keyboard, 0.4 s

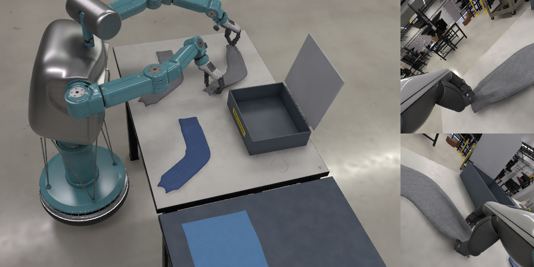R 147 1364 1493, 2 100 -1, 82 -3 -58, 43, tips 15 16 124, 21 74 125, 4 75 125. L 239 1339 1797, 0 100 0, -98 0 -20, 0, tips 16 -46 122, 23 -55 126, 4 -53 124. Base. Camera 1379, 5 75 66, 100 -6 0

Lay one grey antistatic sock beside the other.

R> x37 thumb 1 18 -3 index 0 -12 -2 middle 0 -8 -3
